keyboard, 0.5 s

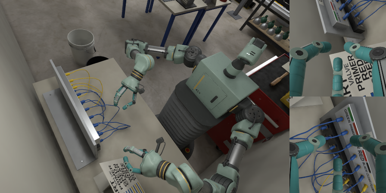R 21 734 420, -43 59 -68, -90 -31 29, 48, tips 0 -32 147, 27 16 147, -28 16 147. L 75 691 172, -71 56 44, 70 47 54, 26, tips 0 21 147, 18 -11 147, -19 -10 147. Base. Camera 1018, 17 83 54, 98 -20 0

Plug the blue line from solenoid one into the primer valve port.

R> d24 r43 w27 i5 q7 l5
